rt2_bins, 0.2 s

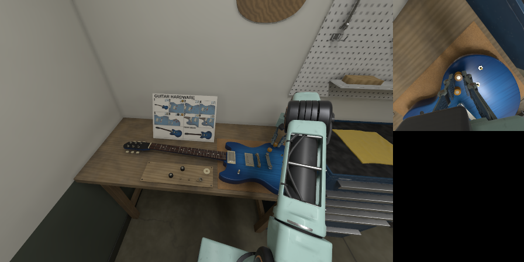R 672 -156 85, 0 0 -100, -32 -95 0, 22. Base. Head 15 42. Camera 1 157 688, 72 19 -67, 26 -97 0

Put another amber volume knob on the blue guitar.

0 128 128 127 128 128 128 228 128 128 128 128 128
